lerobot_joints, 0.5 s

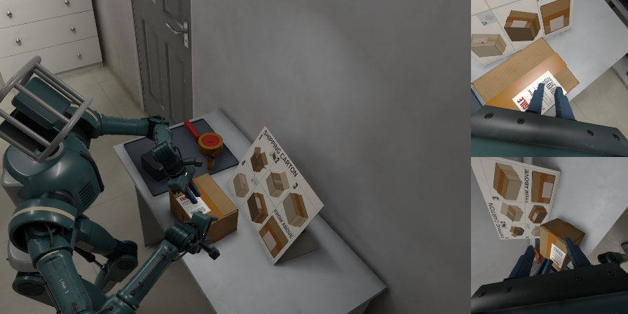R joints 79 65 -70 115 95 -54 83, 495 -167 246, 43 60 -67, -39 -55 -74, 60. L joints 66 20 -62 115 50 -101 55, 458 13 186, 46 -18 -87, -38 -93 0, 22. Torso joints 353. Base. Camera 432 -962 1327, 11 71 -70, 99 -11 5
{"right_j1.pos": 79.1, "right_j2.pos": 64.8, "right_j3.pos": -69.9, "right_j4.pos": 114.6, "right_j5.pos": 95.1, "right_j6.pos": -53.6, "right_j7.pos": 83.1, "right_grip.pos": 54, "left_j1.pos": 66.2, "left_j2.pos": 20.4, "left_j3.pos": -61.6, "left_j4.pos": 115.3, "left_j5.pos": 49.6, "left_j6.pos": -101.3, "left_j7.pos": 55.1, "left_grip.pos": 20, "t1.pos": 353.4, "forward.pos": 0.0, "left.pos": 0.0, "turn_left.pos": 0.0}

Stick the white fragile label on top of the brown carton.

{"right_j1.pos": 79.2, "right_j2.pos": 64.8, "right_j3.pos": -69.8, "right_j4.pos": 114.6, "right_j5.pos": 95.2, "right_j6.pos": -53.8, "right_j7.pos": 83.1, "right_grip.pos": 54, "left_j1.pos": 75.9, "left_j2.pos": 42.2, "left_j3.pos": -58.9, "left_j4.pos": 127.2, "left_j5.pos": 71.4, "left_j6.pos": -100.5, "left_j7.pos": 56.9, "left_grip.pos": 54, "t1.pos": 352.9, "forward.pos": -0.3, "left.pos": 0.1, "turn_left.pos": 0.0}
